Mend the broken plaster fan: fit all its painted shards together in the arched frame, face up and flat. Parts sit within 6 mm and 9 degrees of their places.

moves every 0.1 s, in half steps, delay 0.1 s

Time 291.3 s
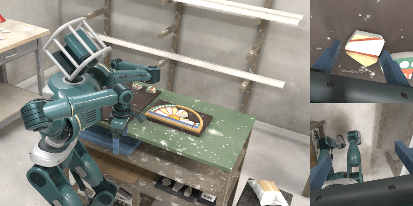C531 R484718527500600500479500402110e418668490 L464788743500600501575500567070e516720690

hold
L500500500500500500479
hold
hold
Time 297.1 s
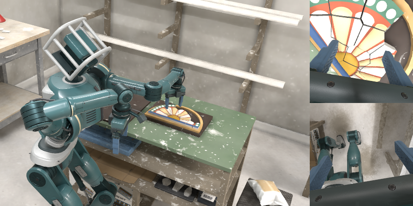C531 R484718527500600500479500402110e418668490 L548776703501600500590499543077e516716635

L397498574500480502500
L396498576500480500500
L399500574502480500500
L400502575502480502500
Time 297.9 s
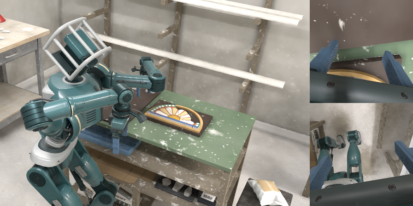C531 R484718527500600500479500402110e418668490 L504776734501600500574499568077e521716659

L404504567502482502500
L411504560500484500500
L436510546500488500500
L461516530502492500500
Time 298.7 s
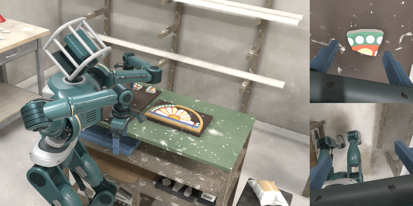C531 R484718527500600500479500402110e418668490 L481779751500600500562500578077e518718685

hold
hold
hold
L502500498
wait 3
L500514502
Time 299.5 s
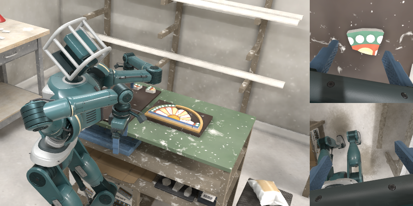C531 R484718527500600500479500402110e418668490 L482779750500600500562500578077e518718684

L500528502
L500534502
L498532502
L500530502
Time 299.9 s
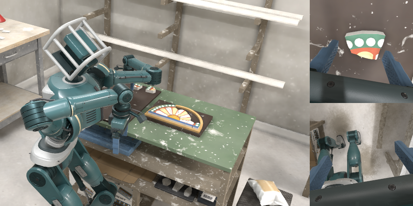C531 R484718527500600500479500402110e418668490 L482784751500600500562500578077e517720685

L500526500
L500516498
hold
hold
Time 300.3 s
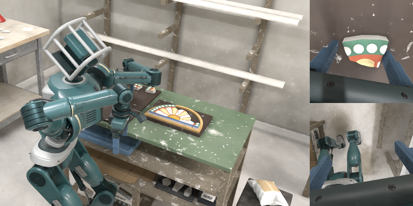C531 R484718527500600500479500402110e418668490 L482789751500600500562500578077e517722685

L500500500500502500479
hold
L500500502500500500500
hold
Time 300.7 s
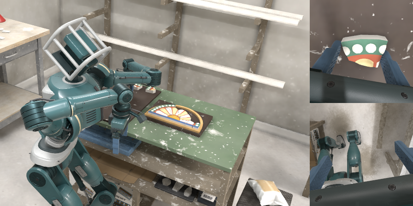C531 R484718527500600500479500402110e418668490 L482789751500600500563500578067e517722685

L500500500
hold
hold
L500476500
L505452497500502500500
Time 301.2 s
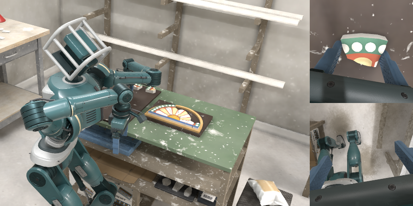C531 R484718527500600500479500402110e418668490 L482789751500600500563500578065e517722685

L524440490500514500500
L548444478500530500500
L577462466500546500500
L597480455500560500500
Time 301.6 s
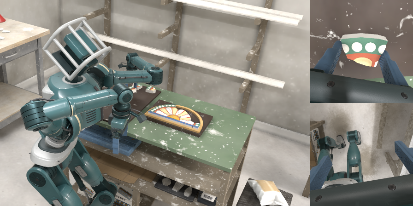C531 R484718527500600500479500402110e418668490 L489777748500600501573499568065e519717680

L612492448500568500500
L617498444500572500500
L616502446498572500500
L616502448498572500500
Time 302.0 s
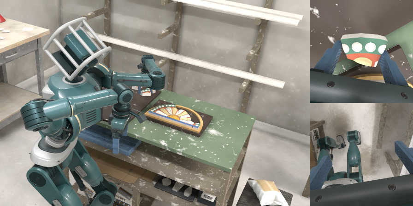C531 R484718527500600500479500402110e418668490 L512775737500600501597500524065e521716664

L616500446500572500500
L619500445500572498500
L621500445500572498500
L623500443498572498500
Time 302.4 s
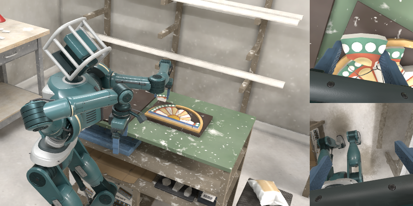C531 R484718527500600500479500402110e418668490 L538775725500600500596500471065e520716653

L621500445500572500500
L618500447500570498500
L612500450500568498500
L599504455498562498500
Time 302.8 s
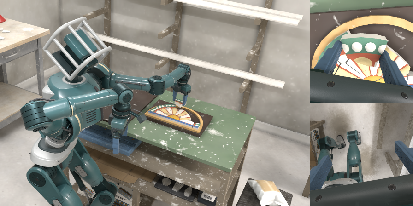C531 R484718527500600500479500402110e418668490 L563775714500600500568500426065e520716652

L574512468498546498500
L548516480500530498500
L524512492500514498500
hold
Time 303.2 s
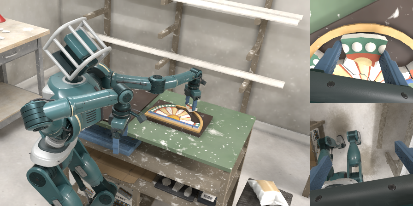C531 R484718527500600500479500402110e418668490 L577778707500600500541500409065e521718657

hold
hold
L496506497500492500500
L493514495500486500500
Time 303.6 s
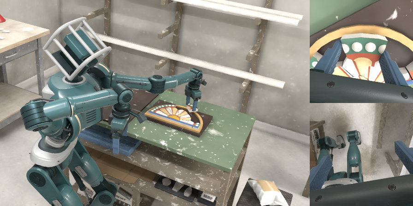C531 R484718527500600500479500402110e418668490 L578778707501600500542500409065e521718658

L493520495500488500500
L495518495
L495512495
L493506493
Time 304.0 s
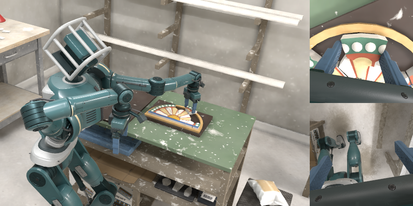C531 R484718527500600500479500402110e418668490 L576782706501600500548500412065e521720656

L495510495
L498516500
L501518506
L501514508
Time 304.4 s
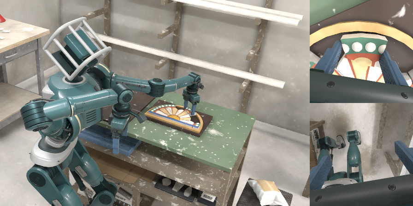C531 R484718527500600500479500402110e418668490 L576785705501600500548500412065e520722655

L501508506
hold
hold
hold
L500502500500500500514
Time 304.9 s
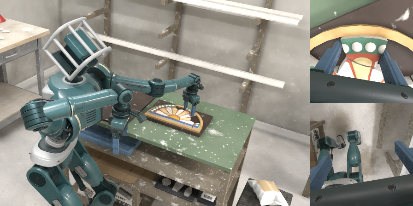C531 R484718527500600500479500402110e418668490 L576786706501600500548500412065e521722656

L500502500500500500507
hold
hold
hold
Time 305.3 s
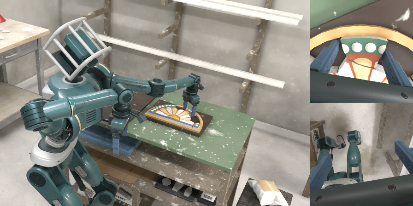C531 R484718527500600500479500402110e418668490 L576786706501600500548500412072e521723656

hold
L498486500
L495466503500498500500
L475454514500484500500
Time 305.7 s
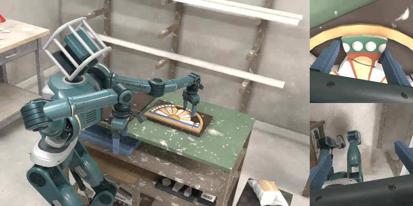C531 R484718527500600500479500402110e418668490 L575784706501600500548500412072e521722656

L442460533500464502500
L413472550500446500496
L397486560500436500500
L390494563500432500500
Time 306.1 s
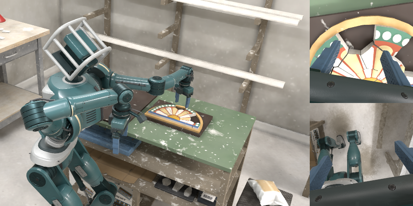C531 R484718527500600500479500402110e418668490 L562777714501600500572499430068e520717652

L386498566500430502500
L383498570500430502500
L383500570500428502500
L385500568500430502500
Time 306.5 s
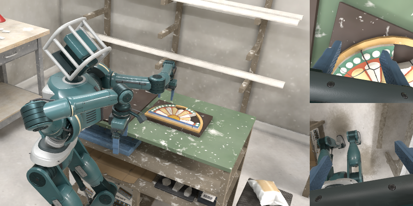C531 R484718527500600500479500402110e418668490 L537776728501600500597499474068e521716654

L387498571500430502500
L389500573500430500500
L389502573500430500500
L387504571502430502500
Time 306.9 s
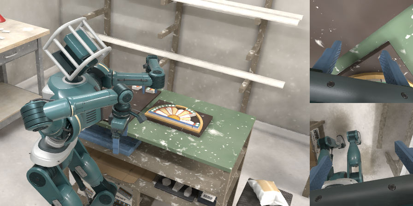C531 R484718527500600500479500402110e418668490 L513776743501600500596499526068e521716667

L387504569502430502500
L389502569500430500500
L389502571500430500500e468510598
L387502571500430502500
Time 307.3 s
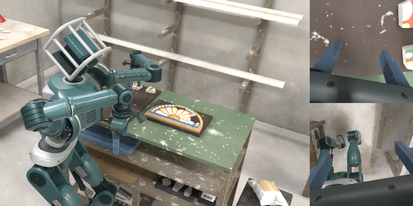C531 R484718527500600500479500402110e418668490 L489777758501600500570500571068e517716686

L385502568502430502500
L383500568502430500500
L383500568502430500500
L386500566500432500500
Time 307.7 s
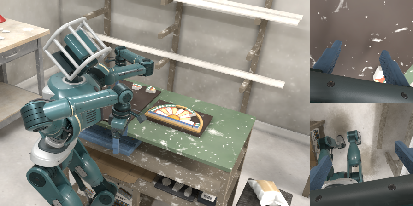C531 R484718527500600500479500402110e418668490 L464777772500600500525500597068e507718707

L393500561500434500500
L411502550502444500500
L438508534502462500500
L465510518502478500500
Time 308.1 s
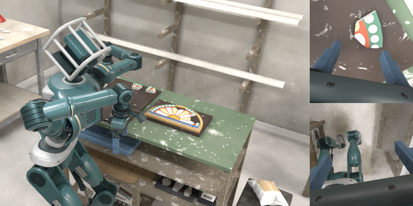C531 R484718527500600500479500402110e418668490 L443778784500600500481500598068e491717724

hold
hold
hold
L498512500
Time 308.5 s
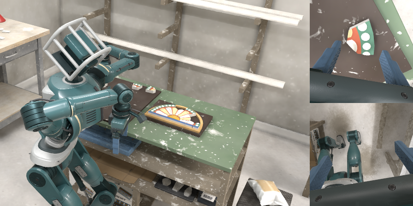C531 R484718527500600500479500402110e418668490 L440779785500600500475499597068e487718726

L496524499
L496530499
L498530500e495510503
L498528500
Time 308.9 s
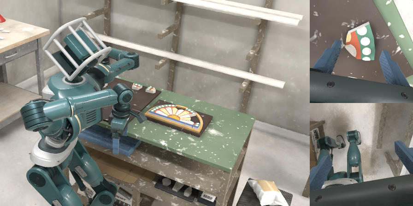C531 R484718527500600500479500402110e418668490 L439783785500600500475499597068e486718727

L500524500
L500514500
hold
hold
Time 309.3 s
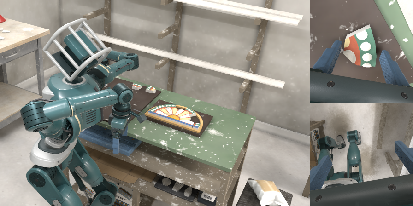C531 R484718527500600500479500402110e418669490 L439788785500600501475499597068e486719727

L500500500500500500479
hold
hold
hold
hold
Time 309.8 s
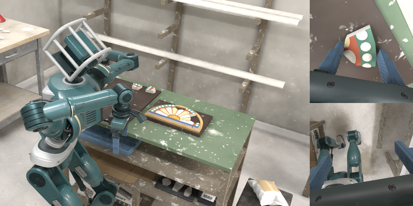C531 R484718527500600500479500402110e418669490 L439788785500600501475499597057e486719727

hold
L502478500
L506454499
L522440489500504500500
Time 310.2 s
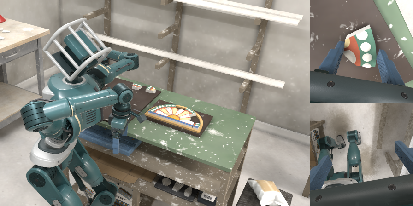C531 R484718527500600500479500402110e418669490 L439785785499600501475499597057e486719727

L542442477498510500500
L569458461498516500500
L589476450500522500500
L605490442500526500500e576504421
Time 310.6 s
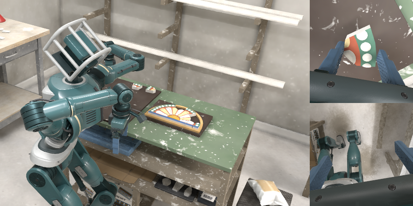C531 R484718527500600500479500402110e418669490 L451774779500600501484499599057e494717721

L611496439498526500500
L611500439498526500500
L611502439500526500500
L611500439500526500500
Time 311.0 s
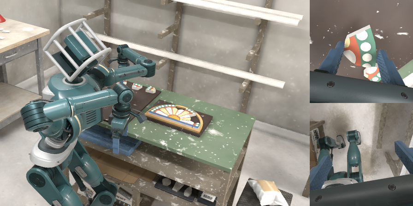C531 R484718527500600500479500402110e418669490 L474774767500600501503499600057e509718703

L613498440498526500500
L613496440498526500500
L612498437500526500500
L610500437500526500500
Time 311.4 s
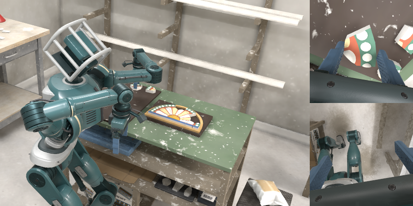C531 R484718527500600500479500402110e418669490 L498773754499600501522500597057e518717684

L608502437500526500500e512506425
L607500439498524500500e507506434
L609500441498524500500
L611498441500526498500
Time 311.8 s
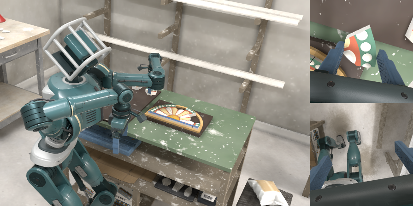C531 R484718527500600500479500402110e418668490 L525773740499600500542500591057e521718664

L613498440500526498500
L613500440500526500500
L611502439500526500500
L603506442500526498500
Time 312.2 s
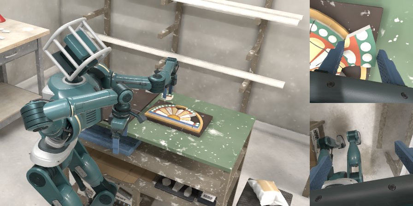C531 R484718527500600500479500402110e418668490 L549773727499600501559500581057e521718657

L592508448498522498500
L569512461498516498500
L544514477500510500500
L522510489
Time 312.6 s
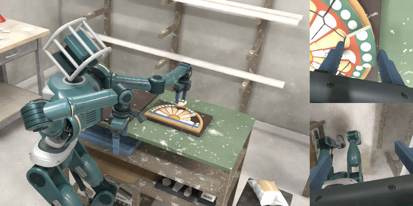C531 R484718527500600500479500402110e418668490 L564775719500600500568500573057e521718657

L507504497500502498500
hold
hold
hold
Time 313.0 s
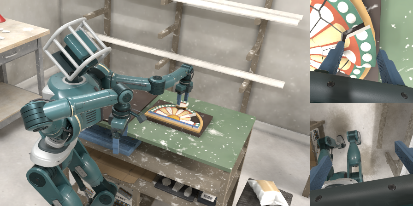C531 R484718527500600500479500402110e418668490 L565776718500600501570499572057e521719657

hold
L500498502
hold
L500500502
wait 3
L500512500
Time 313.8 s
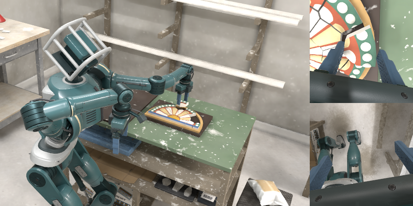C531 R484718527500600500479500402110e418668490 L565776718500600501570499572057e521719657

L500524500
L497524493
L494516487
L495506483
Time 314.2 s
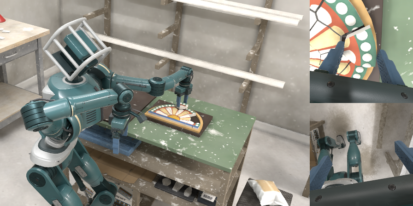C531 R484718527500600500479500402110e418668490 L565780717500600501569499572057e521721657

L494504485
L495506491
L499510496
L502510502
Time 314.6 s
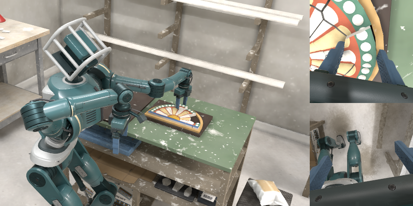C531 R484718527500600500479500402110e418668490 L564782715500600501569499572057e520722653

L501510504
hold
hold
hold
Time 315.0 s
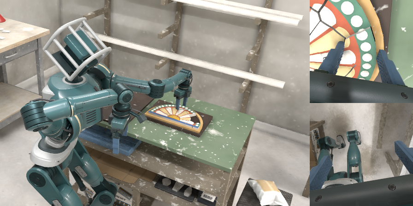C531 R484718527500600500479500402110e418668490 L564784715500600501569500572057e520723654

L500500502500500500514
L500500502500500500506
L500500500
hold
L500488502
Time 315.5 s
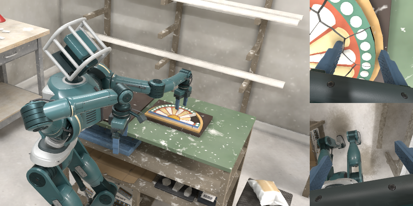C531 R484718527500600500479500402110e418668490 L564784715500600501569500572063e520723654

L494466509500498500500
L479456531500492500500
L455466564500486500500
L434482591500482502494
